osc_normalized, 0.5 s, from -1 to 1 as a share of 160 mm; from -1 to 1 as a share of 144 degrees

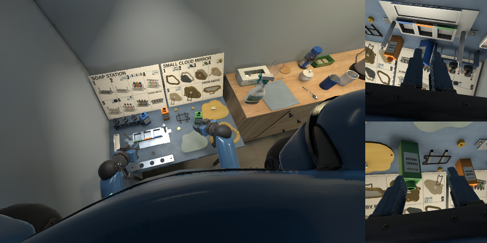R 423 -204 132, 61 19 -77, -30 96 0, 66. L 364 168 168, 58 -25 -78, 23 96 -13, 16. Base. Camera 89 -15 902, 44 -11 -89, -24 -97 0

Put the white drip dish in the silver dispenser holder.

[0.000, 0.000, 0.000, 0.000, 0.000, 0.000, -0.40, 0.214, 0.292, -0.211, -0.219, 0.071, 0.339, 0.67, 0.000, 0.000, 0.000]
